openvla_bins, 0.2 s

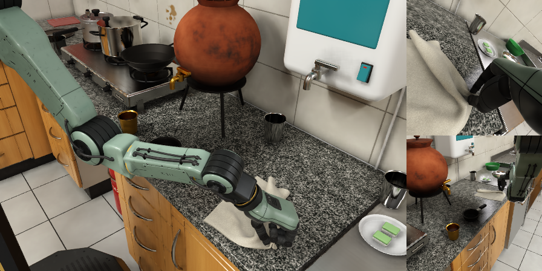R 163 249 822, 0 83 55, 100 -2 3, 0, tips 20 46 147, 22 67 148, 8 53 84, -14 49 75. Camera 679, 0 -83 -55

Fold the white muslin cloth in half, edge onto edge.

125 123 126 128 133 131 0 128 125 130 128 131 130 128 128 126 128 128 127
